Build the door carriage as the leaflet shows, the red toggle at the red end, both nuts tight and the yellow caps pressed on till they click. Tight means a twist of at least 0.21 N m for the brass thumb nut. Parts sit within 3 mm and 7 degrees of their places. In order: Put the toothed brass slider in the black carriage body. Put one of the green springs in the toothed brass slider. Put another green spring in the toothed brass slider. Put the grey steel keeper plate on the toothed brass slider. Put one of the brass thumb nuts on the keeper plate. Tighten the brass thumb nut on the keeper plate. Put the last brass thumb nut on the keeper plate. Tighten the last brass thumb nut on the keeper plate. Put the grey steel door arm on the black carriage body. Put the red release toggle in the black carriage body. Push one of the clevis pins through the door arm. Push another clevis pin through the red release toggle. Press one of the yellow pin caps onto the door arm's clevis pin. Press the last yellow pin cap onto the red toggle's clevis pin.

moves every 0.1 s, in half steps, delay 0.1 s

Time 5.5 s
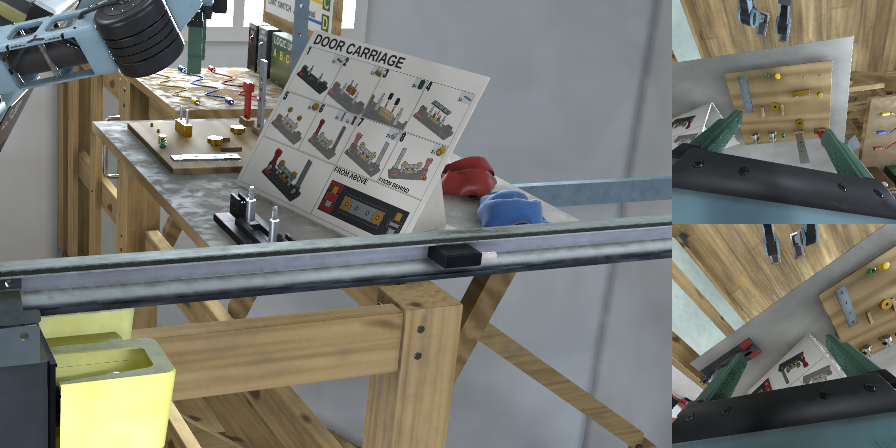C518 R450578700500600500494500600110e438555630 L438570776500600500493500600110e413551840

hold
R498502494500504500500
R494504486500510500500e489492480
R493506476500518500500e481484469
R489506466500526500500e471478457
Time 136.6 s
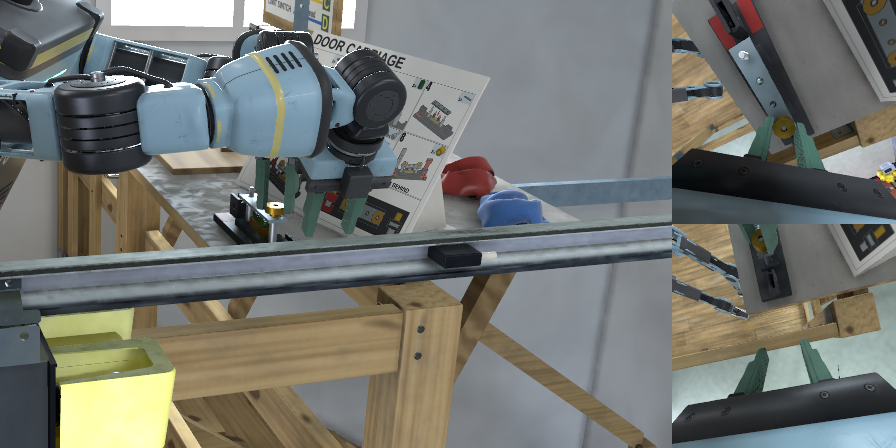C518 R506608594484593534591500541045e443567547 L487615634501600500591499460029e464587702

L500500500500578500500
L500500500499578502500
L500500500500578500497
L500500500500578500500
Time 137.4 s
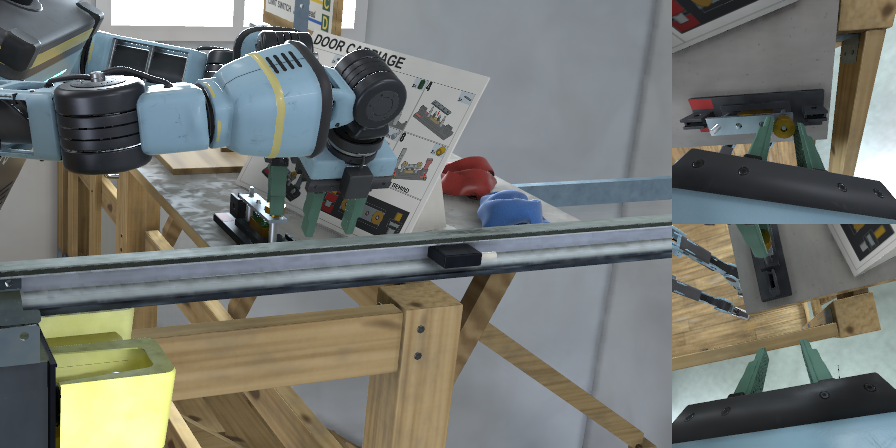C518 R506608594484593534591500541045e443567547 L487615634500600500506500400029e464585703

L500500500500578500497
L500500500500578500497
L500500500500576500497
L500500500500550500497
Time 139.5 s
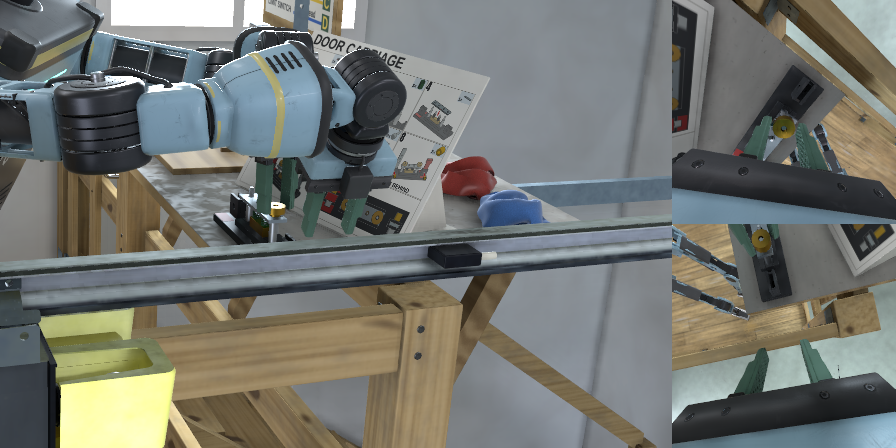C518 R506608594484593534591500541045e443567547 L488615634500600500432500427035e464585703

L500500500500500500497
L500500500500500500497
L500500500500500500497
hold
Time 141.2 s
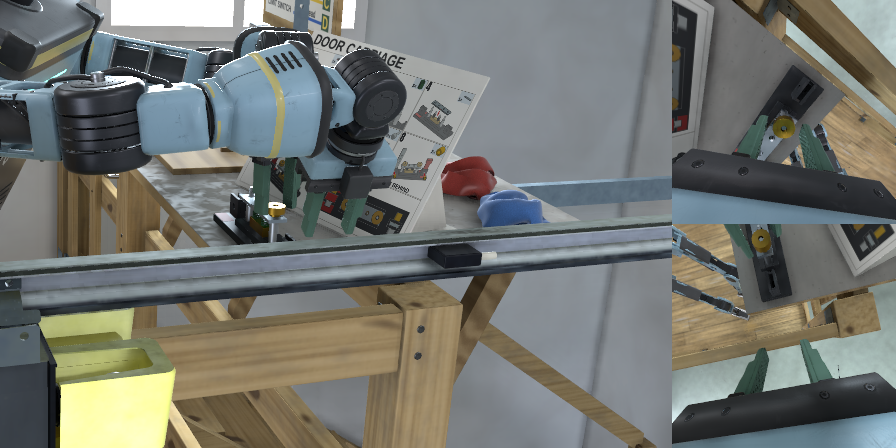C518 R506608594484593534591500541045e443567547 L488615634500600500432500427045e464585703

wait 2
L500500500500482500500
L500500500500442500500
L500500500500412500500
L500500500500402500500
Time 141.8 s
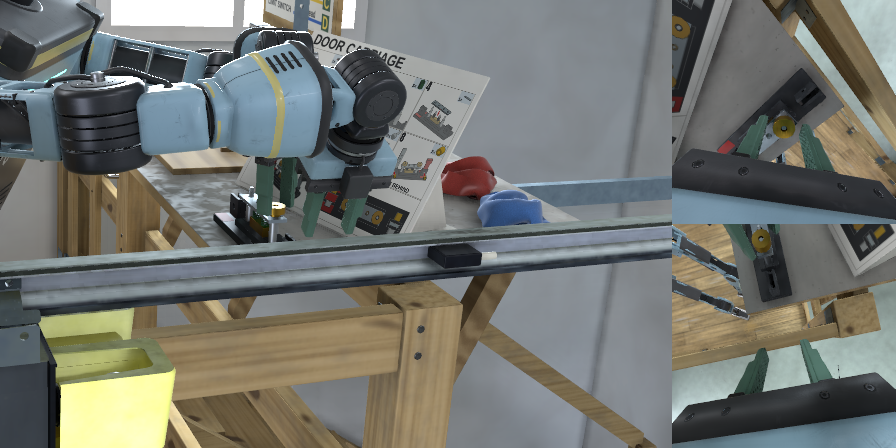C518 R506608594484593534591500541045e443567547 L488615634500600500463500407045e464586703

L500500500500400500500
L500500500500398500500
L498500499500400500500
L500500500500400500500
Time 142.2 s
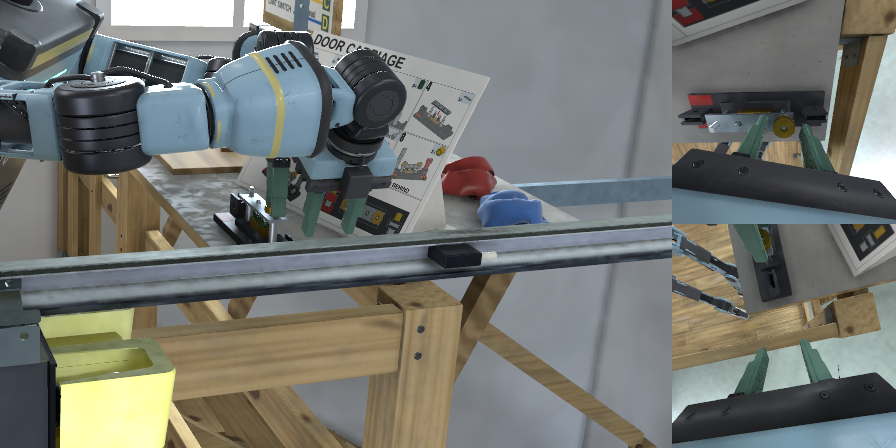C518 R506608594484593534591500541045e443567547 L487615634500600500527500404045e464589702

L500500500500398500500
L500502500500398500500
L500500500500400500500
L500500500500402500500
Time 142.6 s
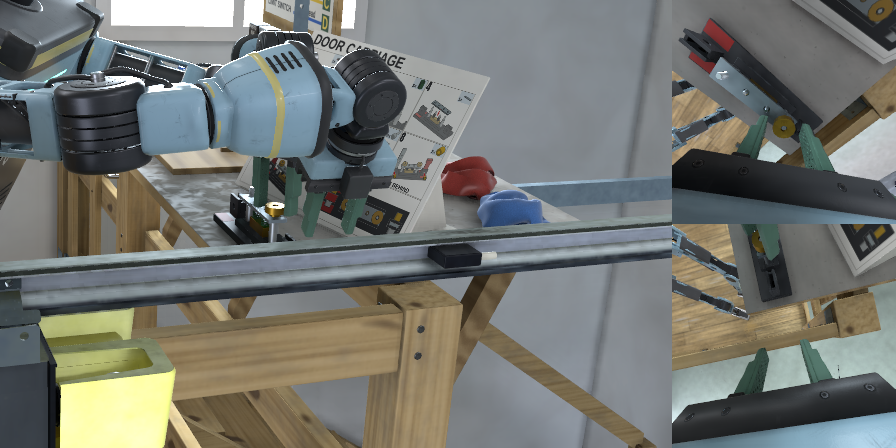C518 R506608594484593534591500541045e443567547 L487615634500600500586500449045e463592700

L500500500500400500500
L500500500500400500500
L500500500500400500500
L500500500500400500500
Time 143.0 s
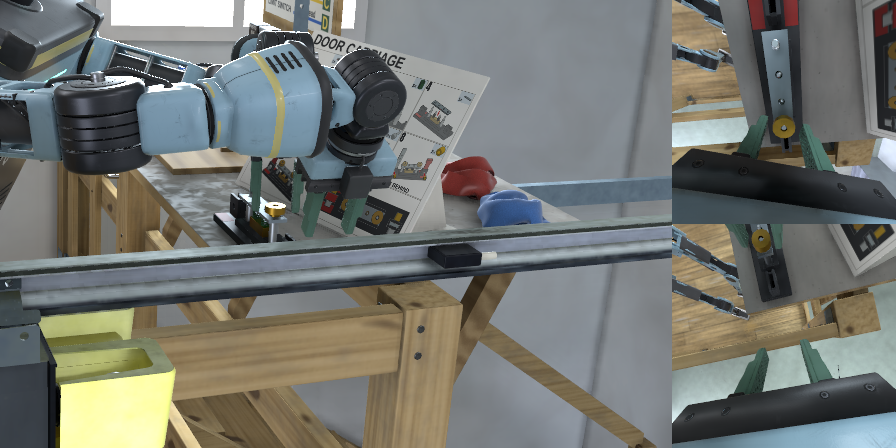C518 R506608594484593534591500541045e443567547 L487615634501600500598499520045e463592700

L500500500500400500500
L500500500500424500500
L499500502500466500500
hold
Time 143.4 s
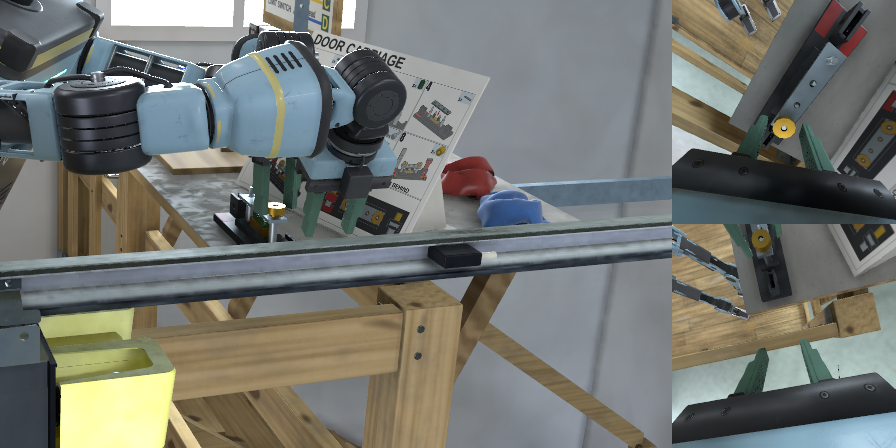C518 R506608594484593534591500541045e443567547 L487615634500600500569499573045e463591700

L500500500498500499500
hold
hold
L500500500500500500497
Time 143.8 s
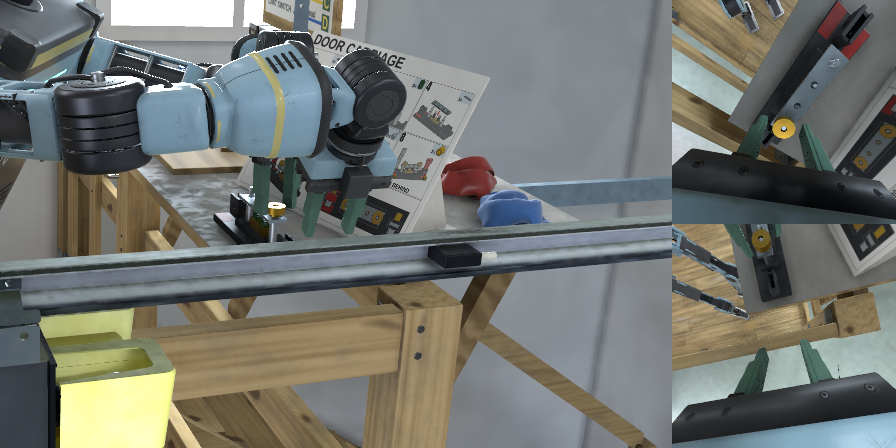C518 R506608594484593534591500541045e443567547 L487615634501600500568500573045e463592700

hold
L500500500500500500497
hold
L500500500500500500497
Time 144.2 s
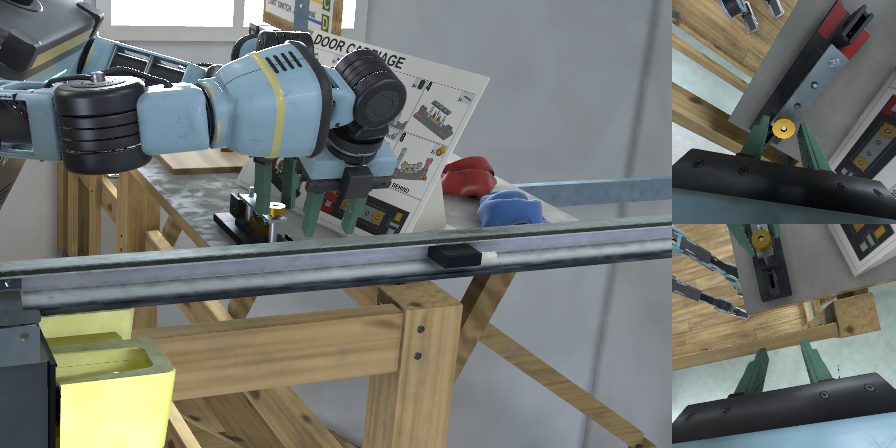C518 R506608594484593534591500541045e443567547 L487615634501600500568500573040e463592700

hold
L500500500500500500497
hold
L500500500500500500497
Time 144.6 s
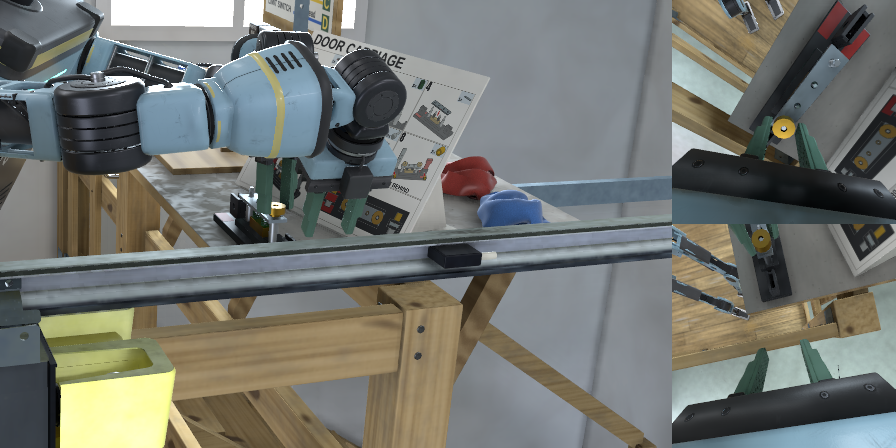C518 R506608594484593534591500541045e443567547 L487615634501600500568500573034e463592700

hold
L500500500500500500497
hold
L500500500500500500497
hold
L500500500500500500497
L500500500500500500497
L500500500500500500497
L500500500500500500497
L500500500500500500497
L500500500500500500497
L500500500500500500497
L500500500500500500497
L500500500500500500497
L500500500500504500497
L500500500502514501497
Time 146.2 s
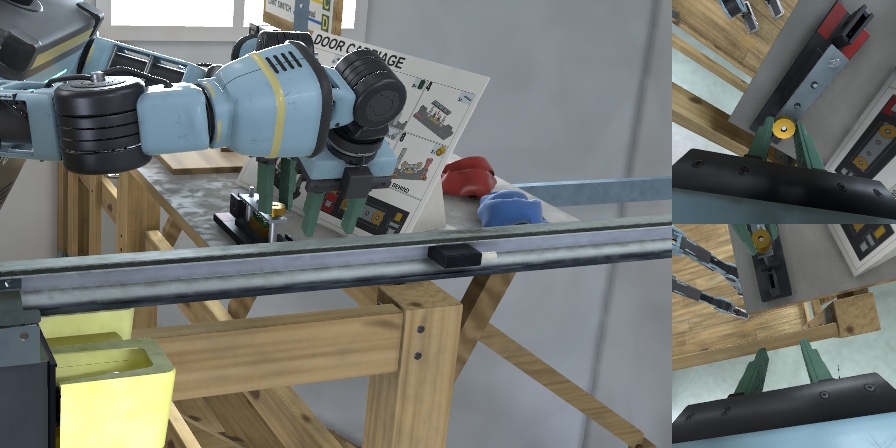C518 R506608594484593534591500541045e443567547 L487615634501600500568500573029e463592700

L500500500502526501500
L500500500500530500500
L500500500500532500500
L500500500500532500497
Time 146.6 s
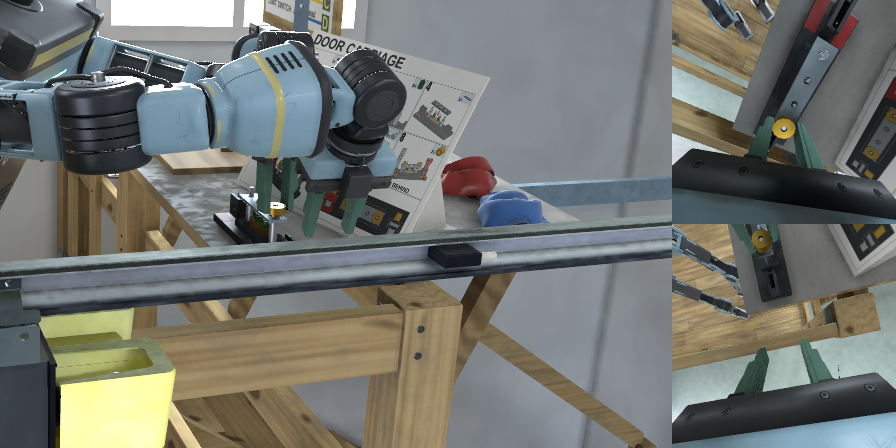C518 R506608594484593534591500541045e443567547 L487615634500600500580500559029e463591700

L500500500500530500497
L500500500500530500497
L500500500500532500497
L500500500500532500497
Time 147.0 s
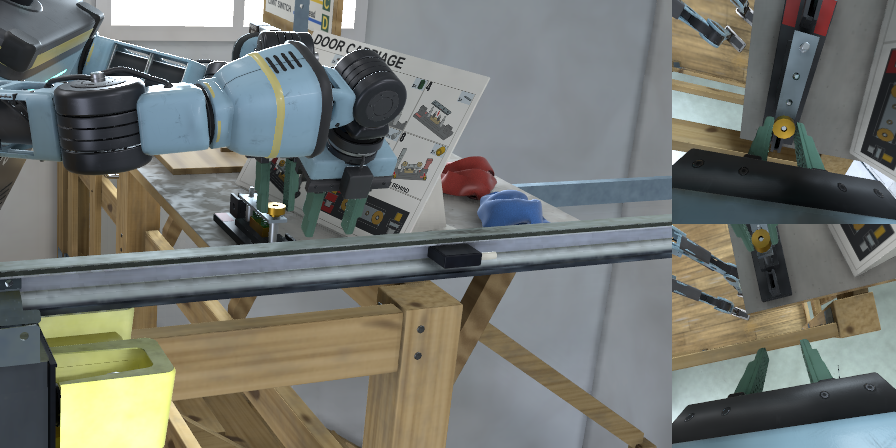C518 R506608594484593534591500541045e443567547 L487615634500600500593500536029e463590701

L500500500500530500497
L500500500500530500497
L500500500500532500497
L500500500500532500497
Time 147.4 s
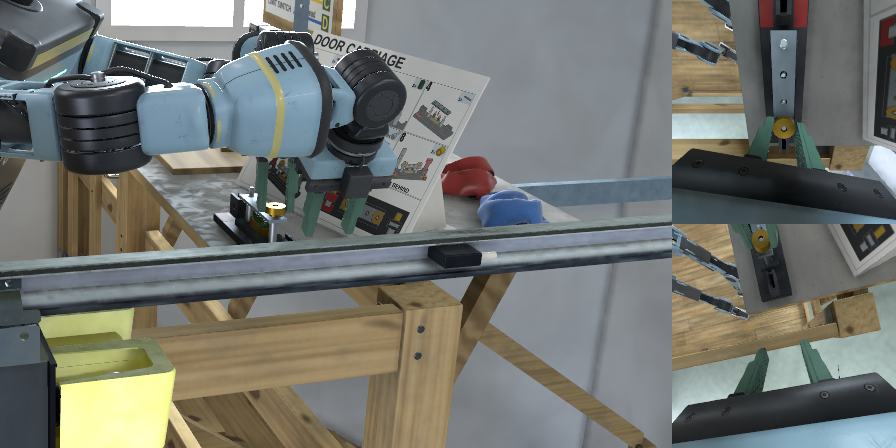C518 R506608594484593534591500541045e443567547 L487615634500600500599500514029e464589701

L500500500500530500497
L500500500500530500497
L500500500500530500497
L500500500500530500497
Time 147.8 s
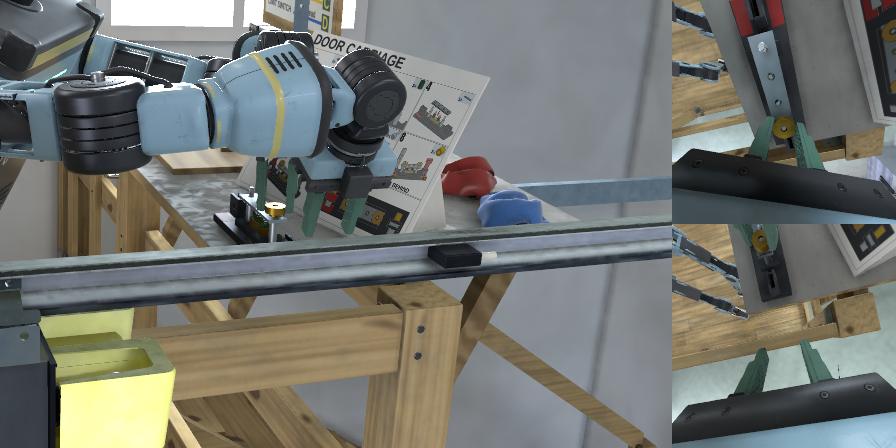C518 R506608594484593534591500541045e443567547 L487615634500600500600500493029e464589702

L500500500500528500497
L500500500500518500497
L500500500500506500497
L500500500500500500497
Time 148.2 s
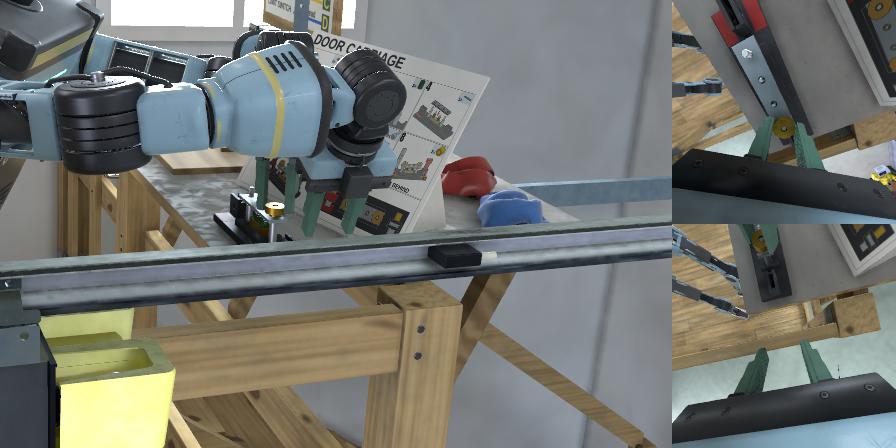C518 R506608594484593534591500541045e443567547 L487615634500600500597500477029e464588702

L500500500500500500497
L500500500500506500497
L500500500500534500497
L500500500500560500500
L500500500500572500500
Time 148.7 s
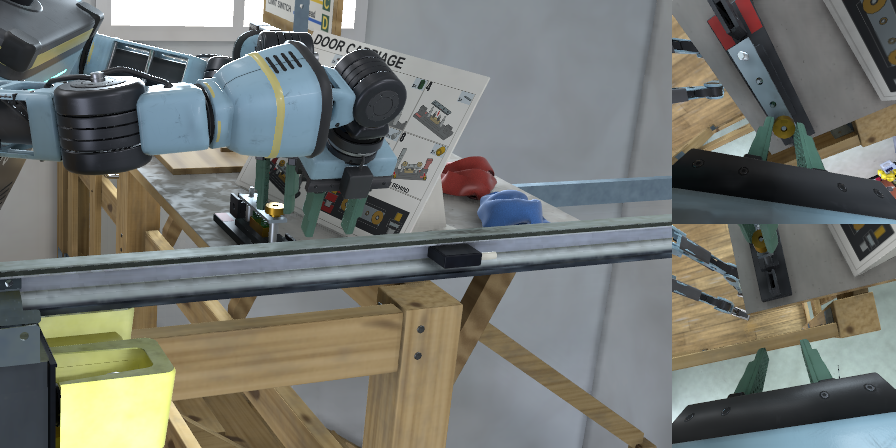C518 R506608594484593534591500541045e443567547 L487615634500600500592500461029e464587702

L500500500500574500500
L500500500500576500500
L500500500500576500500
L500500500500574500500
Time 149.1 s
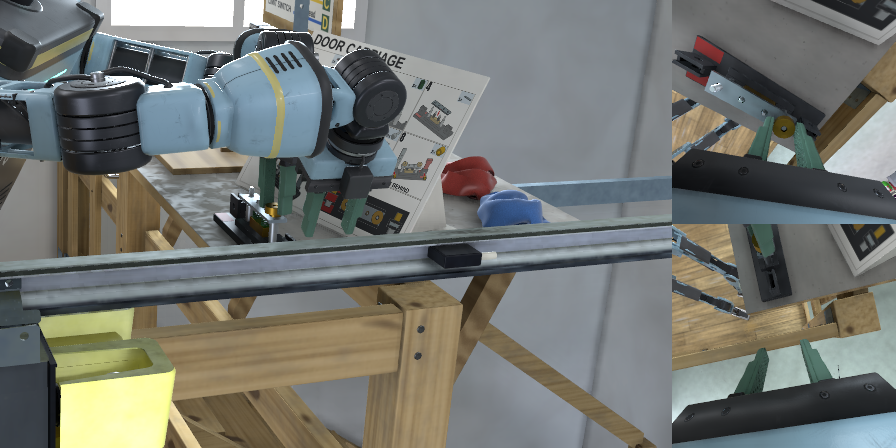C518 R506608594484593534591500541045e443567547 L487615634500600500564500423029e464586703

L500500500500574500500
L500500500501576498500
L500500500501576498500
L500500500500574500500
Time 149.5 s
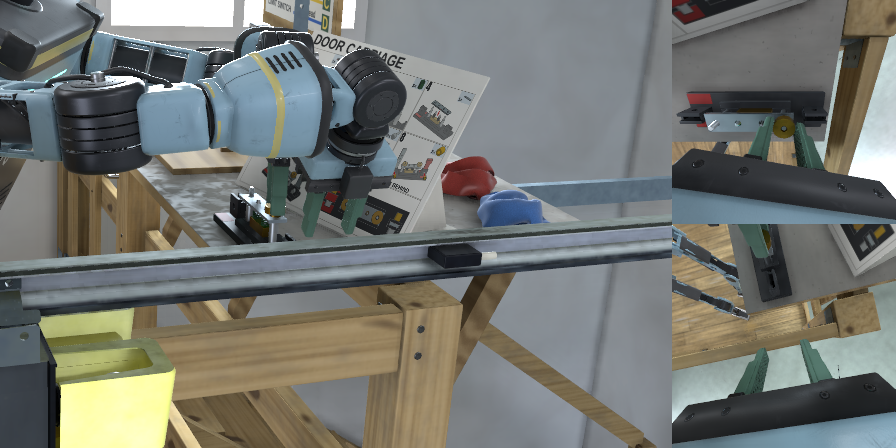C518 R506608594484593534591500541045e443567547 L487615634501600500506500400029e464585704

L500500500500574500500
L500500500500574500497
L500500500500576500497
L500500500502568501497
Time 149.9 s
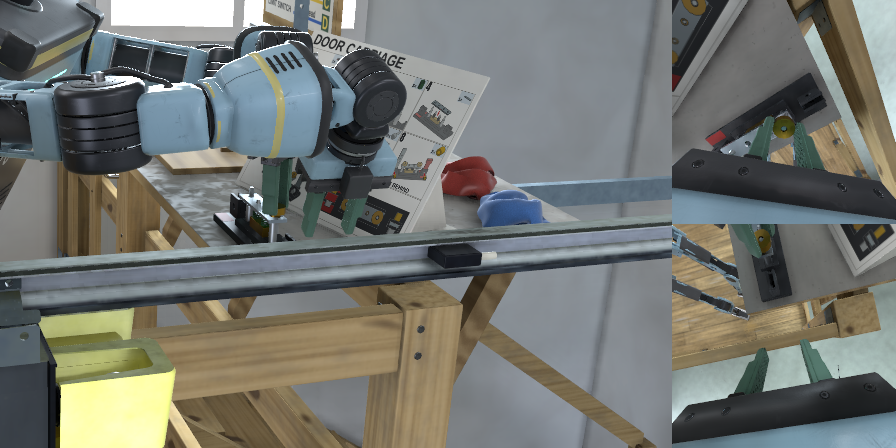C518 R506608594484593534591500541045e443567547 L488615634500600500452500412029e465584704

L500500500500540500497
L500500500500514500500
hold
L500500500500500500497
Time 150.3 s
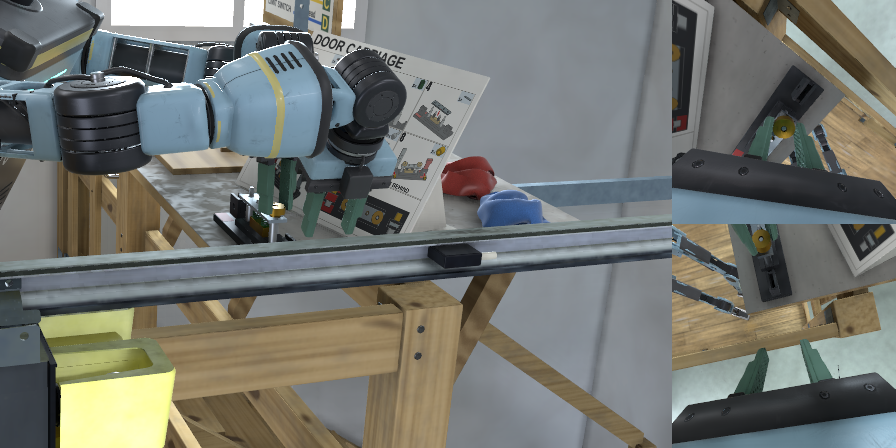C518 R506608594484593534591500541045e443567547 L488615634500600500432500427029e465583704

L500500500500500500497
L500500500500500500497
L500500500500500500497
L500500500500500500497
L500500500500500500497
L500500500500500500516
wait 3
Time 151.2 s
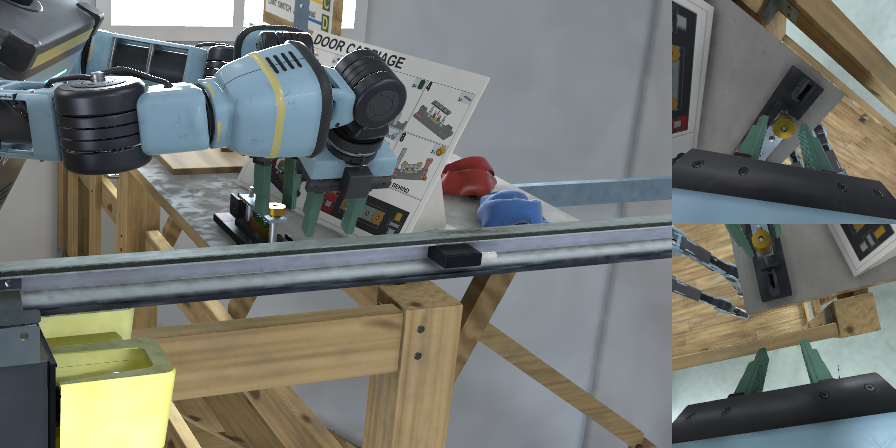C518 R506608594484593534591500541045e443567547 L488615634500600500432500427045e465583704

hold
L500500500500490500500
L500500500500454500500
L500500500500418500500
L500500500500402500500
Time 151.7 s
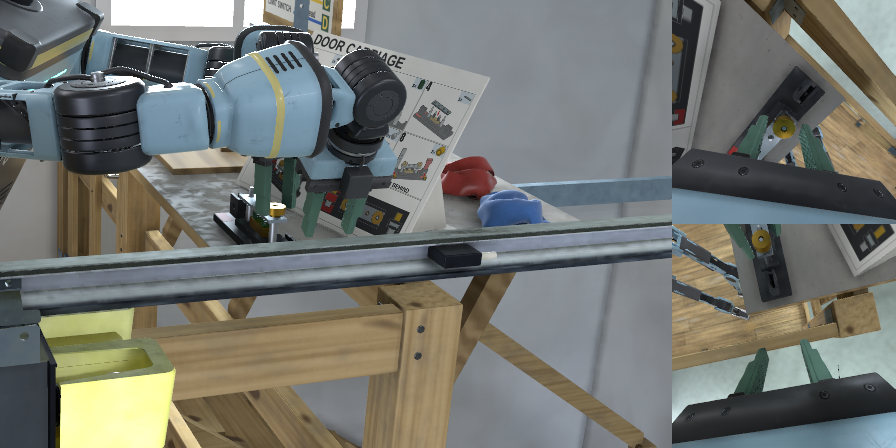C518 R506608594484593534591500541045e443567547 L488615634500600500443500418045e465584704

L500500500500400500500
L500500500500400500500
L500500500500400500500
L500500500500400500500
